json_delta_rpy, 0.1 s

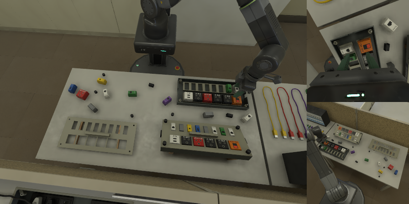R 453 440 790, 0 0 -100, 98 -22 0, 51. Base. Camera 843 76 1430, -41 -6 -91, -10 99 -2

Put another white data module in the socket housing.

{"arm": {"position": {"x": 27.5, "y": 11.5, "z": -0.2}, "rotation": {"roll": -0.1, "pitch": 0.1, "yaw": -8.6}}}
